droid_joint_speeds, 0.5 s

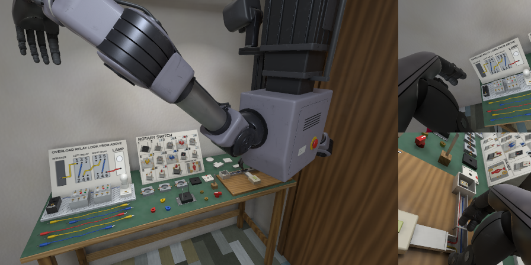R joints -18 48 115 69 -59 -40, 362 -359 65, -1 2 -100, 61 79 1, 42, tips 15 18 124, 23 75 125, 5 76 126, -11 40 66, -27 37 59. L joints 12 129 59 -45 86 156, 371 564 739, 0 0 -100, -100 0 0, 96, tips 15 12 123, 26 -105 124, 5 -106 125, -16 -106 122, -40 -102 103. Torso joints 697. Base. Camera -294 642 746, 70 -62 -35, -66 -75 1

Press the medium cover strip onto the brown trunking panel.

[0.08, -0.20, -0.04, -0.54, 0.08, 0.68, 0.55, 0.000, 0.000, 0.000, 0.000, 0.000, 0.000, 0.000, 0.000, 0.000, 0.000, 0.000, 0.000, 0.000, 0.000, 0.000, 0.00, 0.00, 0.00, 0.00, 0.00, 0.00, 0.00, 0.000, 0.000, 0.000, 0.000, 0.000, 0.000, 0.000, 0.000, 0.000, 0.000, 0.000, 0.000, 0.000, 0.000, 0.000, 0.000, 0.000, 0.000, 0.000]
